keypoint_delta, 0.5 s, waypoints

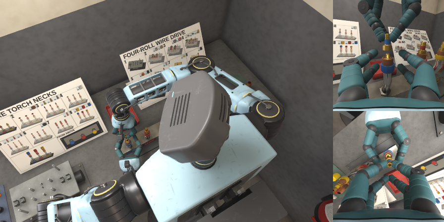R -182 904 430, -3 100 -3, -100 -3 0, 4, tips 18 -8 131, 19 13 131, -19 6 130, -19 -4 130. L -183 960 420, -11 -22 97, 99 0 11, 42, tips 19 29 131, 19 -30 132, -19 -29 131, -19 29 131. Base. Camera 1079, -2 86 50, 100 2 0

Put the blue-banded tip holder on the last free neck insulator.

R502500486493499515502499514t500513494i500479490m500482490r500518490 L500500500495500500504500501t500500500i500500500m500500500r500500500 B500500500
